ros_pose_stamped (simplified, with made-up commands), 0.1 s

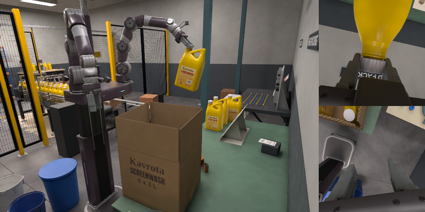R 338 -298 542, 13 -5 -99, 50 -86 11, 60. L 523 391 824, 71 5 -70, -7 100 0, 44. Base. Camera 1100 -853 806, -54 79 -29, 83 56 -3
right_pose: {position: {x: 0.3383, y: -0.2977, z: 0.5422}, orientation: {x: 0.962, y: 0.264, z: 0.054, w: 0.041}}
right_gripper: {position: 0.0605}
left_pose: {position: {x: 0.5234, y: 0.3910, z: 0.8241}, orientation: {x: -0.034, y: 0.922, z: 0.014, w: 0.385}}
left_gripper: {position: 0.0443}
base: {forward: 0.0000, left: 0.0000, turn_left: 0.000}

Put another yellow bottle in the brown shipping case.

right_pose: {position: {x: 0.3366, y: -0.2983, z: 0.5426}, orientation: {x: 0.962, y: 0.264, z: 0.055, w: 0.041}}
left_pose: {position: {x: 0.5190, y: 0.3902, z: 0.8329}, orientation: {x: -0.033, y: 0.920, z: 0.016, w: 0.390}}
left_gripper: {position: 0.0345}
base: {forward: 0.0008, left: -0.0094, turn_left: -0.001}
